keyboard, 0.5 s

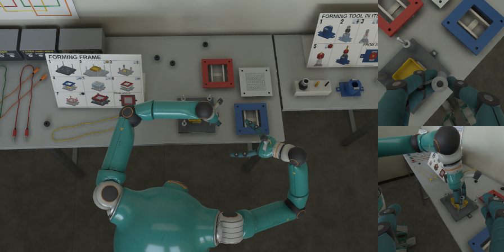R 269 1464 455, -79 45 42, 45 -4 89, 126, tips 0 -75 146, 12 74 147, -12 74 147. L 174 1631 608, 24 94 23, 68 1 -74, 12, tips 0 16 145, 12 -14 146, -12 -12 146. Base. Camera 1784, 4 94 33, 100 -4 0

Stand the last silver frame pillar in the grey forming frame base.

L> f5 k2 j2 x12
